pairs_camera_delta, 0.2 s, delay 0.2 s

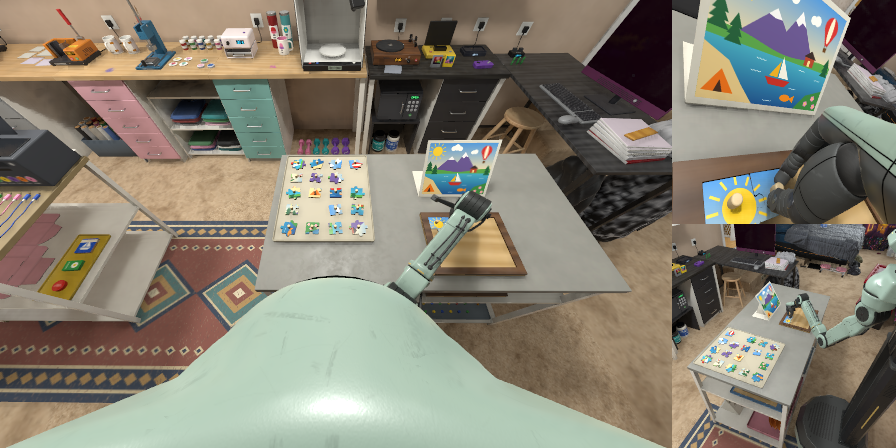R 443 -14 853, 2 52 85, 69 -62 37, 0, tips 20 43 148, 22 69 150, 8 54 76, -14 51 67. Base. Head 0 57. Camera 755, -1 -54 -84

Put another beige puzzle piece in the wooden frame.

position x=+0 y=+0 z=+1 rotation rx=-0.1 ry=-0.1 rz=+0.0 grip=+7 thumb thumb_x=+1 thumb_y=-7 thumb_z=+0 index index_x=-1 index_y=+7 index_z=+0 middle middle_x=+0 middle_y=-1 middle_z=+1 ring ring_x=+0 ring_y=+0 ring_z=+2 | base forward=+0 left=+0 turn_left=+0.0
